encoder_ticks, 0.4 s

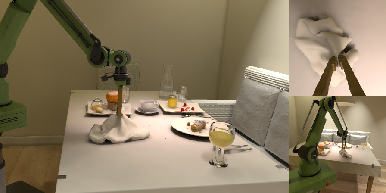R joints 68 31 135 1 89 -23, 304 -633 103, 0 -1 -100, 71 71 -1, 5. Torso joints 180. Camera -790 -1472 499, 82 53 -22, 55 -83 6
2822,2396,3581,2056,3065,1785,5,180

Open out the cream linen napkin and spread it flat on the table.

2823,2397,3581,2056,3065,1784,0,180
